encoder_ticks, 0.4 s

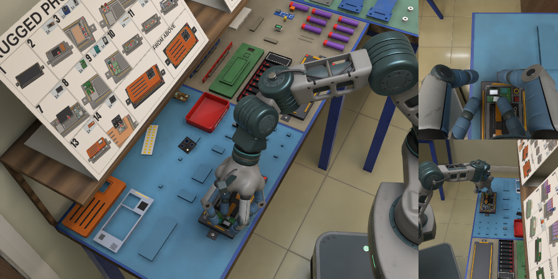R joints 95 -103 29 84 -35 44 108, 514 59 65, 21 45 -87, 39 -85 -35, 49, tips 0 -34 158, 34 0 158, 0 34 157, -34 0 157. Torso joints 464. Base. Camera 434 551 1061, 12 -58 -81, -99 -10 -8
3128,872,2382,2998,1645,2546,3278,49,0,-34,158,34,0,158,0,34,157,-34,0,157,464,0,0,2048

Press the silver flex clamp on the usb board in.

3134,862,2388,3011,1657,2530,3266,50,0,-35,158,35,0,158,0,35,157,-34,0,157,464,0,0,2048
